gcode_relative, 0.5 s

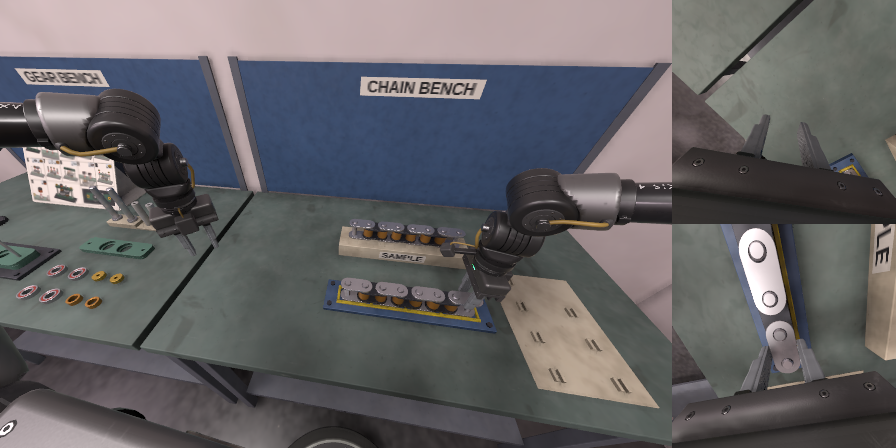R 484 -232 77, 0 0 -100, 100 6 0, 36. L 430 405 172, 0 0 -100, 68 -73 0, 39. Base. Camera 132 18 564, 74 15 -66, 20 -98 0

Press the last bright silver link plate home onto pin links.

T1 G91 G1 X0.2 Y-0.7 Z-3.6 A-0.2 B0.3 C0.0 S25.6
